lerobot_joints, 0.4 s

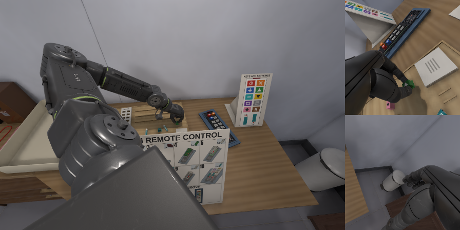R joints 123 49 -98 114 83 -81 66, 505 -160 380, 0 0 -100, 100 0 0, 81, tips 13 -10 103, 18 89 104, 3 89 105, -11 90 102, -24 88 86. L joints 40 97 -78 117 79 -18 -4, 375 389 51, 0 0 -100, -89 46 0, 1, tips 13 -30 104, 14 -50 105, 6 -37 55, -8 -34 49, -18 -33 45. Torso joints 693. Base. Head 53 49. Camera 100 63 600, 39 52 -76, 80 -61 0
{"right_j1.pos": 122.7, "right_j2.pos": 49.0, "right_j3.pos": -98.2, "right_j4.pos": 113.7, "right_j5.pos": 82.7, "right_j6.pos": -80.8, "right_j7.pos": 65.6, "right_grip.pos": 100, "right_thumb_x.pos": 12.5, "right_thumb_y.pos": -10.3, "right_thumb_z.pos": 103.3, "right_index_x.pos": 17.8, "right_index_y.pos": 89.0, "right_index_z.pos": 104.3, "right_middle_x.pos": 3.3, "right_middle_y.pos": 89.5, "right_middle_z.pos": 105.3, "right_ring_x.pos": -10.6, "right_ring_y.pos": 89.9, "right_ring_z.pos": 102.2, "right_little_x.pos": -23.7, "right_little_y.pos": 87.8, "right_little_z.pos": 85.8, "left_j1.pos": 40.4, "left_j2.pos": 96.5, "left_j3.pos": -77.8, "left_j4.pos": 117.0, "left_j5.pos": 78.8, "left_j6.pos": -18.0, "left_j7.pos": -4.1, "left_grip.pos": 1, "left_thumb_x.pos": 12.6, "left_thumb_y.pos": -30.2, "left_thumb_z.pos": 103.9, "left_index_x.pos": 13.7, "left_index_y.pos": -49.8, "left_index_z.pos": 105.1, "left_middle_x.pos": 5.7, "left_middle_y.pos": -37.3, "left_middle_z.pos": 55.3, "left_ring_x.pos": -7.8, "left_ring_y.pos": -33.6, "left_ring_z.pos": 49.5, "left_little_x.pos": -17.6, "left_little_y.pos": -33.0, "left_little_z.pos": 45.0, "t1.pos": 693.1, "forward.pos": 0.0, "left.pos": 0.0, "turn_left.pos": 0.0, "pan.pos": 52.7, "tilt.pos": 49.3}

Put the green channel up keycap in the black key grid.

{"right_j1.pos": 122.7, "right_j2.pos": 49.0, "right_j3.pos": -98.2, "right_j4.pos": 113.7, "right_j5.pos": 82.7, "right_j6.pos": -80.8, "right_j7.pos": 65.6, "right_grip.pos": 100, "right_thumb_x.pos": 12.5, "right_thumb_y.pos": -10.3, "right_thumb_z.pos": 103.3, "right_index_x.pos": 17.8, "right_index_y.pos": 89.0, "right_index_z.pos": 104.3, "right_middle_x.pos": 3.3, "right_middle_y.pos": 89.5, "right_middle_z.pos": 105.3, "right_ring_x.pos": -10.6, "right_ring_y.pos": 89.9, "right_ring_z.pos": 102.2, "right_little_x.pos": -23.7, "right_little_y.pos": 87.8, "right_little_z.pos": 85.8, "left_j1.pos": 46.2, "left_j2.pos": 96.6, "left_j3.pos": -84.2, "left_j4.pos": 122.6, "left_j5.pos": 35.9, "left_j6.pos": -25.9, "left_j7.pos": 52.7, "left_grip.pos": 0, "left_thumb_x.pos": 13.7, "left_thumb_y.pos": -41.7, "left_thumb_z.pos": 100.1, "left_index_x.pos": 15.4, "left_index_y.pos": -37.9, "left_index_z.pos": 101.0, "left_middle_x.pos": 5.7, "left_middle_y.pos": -37.3, "left_middle_z.pos": 53.3, "left_ring_x.pos": -8.8, "left_ring_y.pos": -34.6, "left_ring_z.pos": 47.5, "left_little_x.pos": -17.6, "left_little_y.pos": -34.0, "left_little_z.pos": 44.0, "t1.pos": 693.1, "forward.pos": 0.0, "left.pos": 0.3, "turn_left.pos": 0.0, "pan.pos": 52.7, "tilt.pos": 49.3}
